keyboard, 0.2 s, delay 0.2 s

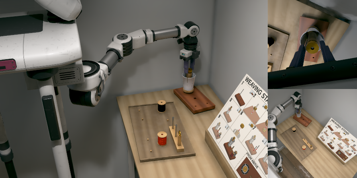R 259 854 1629, 0 100 0, 71 0 71, 40. Base. Camera 1857, -2 51 86, 100 4 0

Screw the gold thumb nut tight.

> w1 q24
